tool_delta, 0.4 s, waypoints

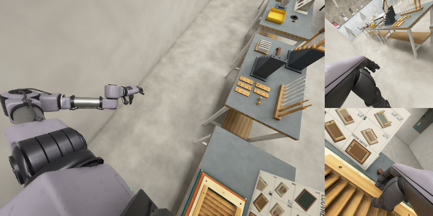R 420 910 -463, -1 100 2, 85 1 -52, 27, tips 14 24 125, 22 66 125, 5 66 125, -12 43 56, -28 40 51. L -188 695 384, 0 100 0, -67 0 -74, 96, tips 15 12 123, 26 -105 124, 5 -106 125, -16 -106 122, -40 -102 103. Base. Camera 954, 0 92 40, 100 0 0

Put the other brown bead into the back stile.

R500500500500500500512t501496499i501506500m500507500r500499505l501498506 L500500500
